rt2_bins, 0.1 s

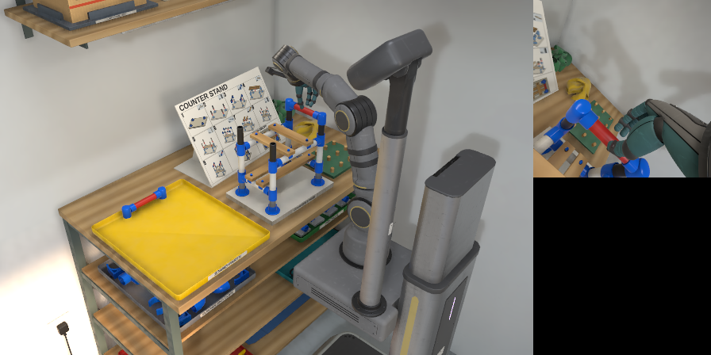R 451 -187 291, 0 -1 -100, -5 -100 1, 17, tips 13 25 105, 17 54 106, 3 55 105. Base. Camera -541 1062 1097, 56 -60 -57, -73 -68 0

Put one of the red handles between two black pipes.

0 128 128 128 128 128 128 233 128 129 128 128 127 128 128 127 128 128 128 128
